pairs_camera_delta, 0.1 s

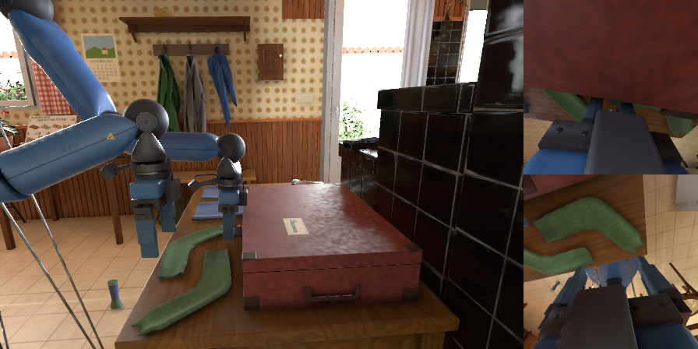R -198 122 563, 2 97 24, 0 24 -97, 94. L -87 152 768, -4 97 24, 6 25 -97, 28. Base. Camera 388, -2 -97 -24

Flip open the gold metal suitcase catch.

R: position x=-1 y=+0 z=+0 | L: position x=-1 y=-5 z=-1 rotation rx=-0.2 ry=-0.5 rz=+2.0 grip=-27 | base forward=+0 left=+0 turn_left=+0.0
